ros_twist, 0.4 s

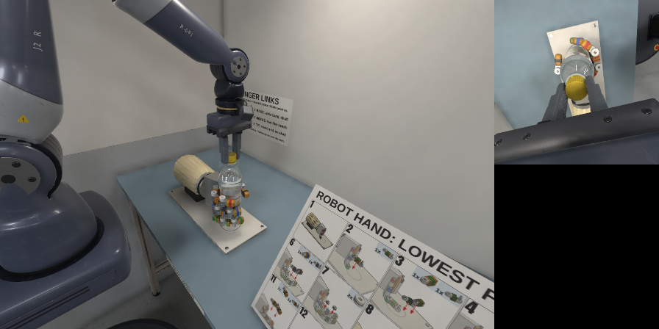R 454 -41 244, 0 0 -100, -100 -8 0, 30. Base. Camera 121 -472 500, 60 66 -46, 75 -66 3

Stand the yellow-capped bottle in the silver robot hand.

twist: {linear: {x: 0.000, y: -0.002, z: -0.032}, angular: {x: 0.00, y: 0.00, z: 0.00}}
gripper: {position: 0.000}
cmd_vel: {linear: {x: 0.000, y: 0.000}, angular: {z: 0.000}}
